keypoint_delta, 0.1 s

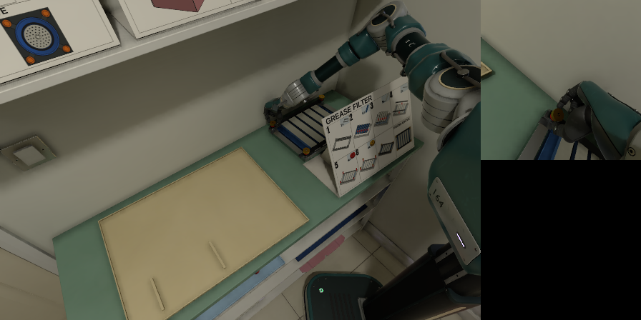R 90 739 843, 0 100 0, -66 0 75, 16, tips 13 25 124, 18 66 125, 7 45 69, -10 42 62, -21 41 56. Base. Camera 1649, -5 76 65, 100 7 0

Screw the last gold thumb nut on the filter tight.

R500500500494500507506500494t486507500i513493500m500500499r500500500l500500500 B500500500
